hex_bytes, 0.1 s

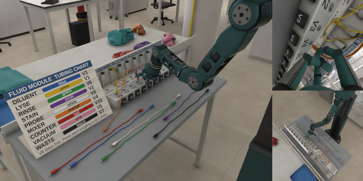R 17 641 1153, -59 61 53, -47 -79 40, 15, tips 0 29 107, 8 4 149, -8 5 149. Base. Camera 1625, 0 54 84, 100 0 0

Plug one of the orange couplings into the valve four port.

7EE7FC821800800800FFB800800800800800800800800800800800800
